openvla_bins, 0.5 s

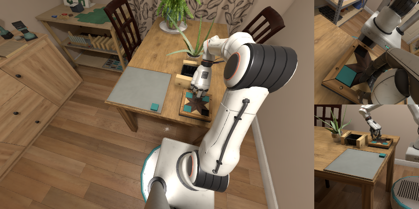R 291 -80 754, 4 44 90, -27 87 -41, 18, tips 21 46 176, 34 85 178, 9 85 177, -14 61 79, -31 60 72. Base. Camera 668, 0 -52 -85

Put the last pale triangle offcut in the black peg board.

127 132 129 125 128 129 7 128 128 128 128 128 128 128 128 128 128 128 128 128 128 128 128 128 128
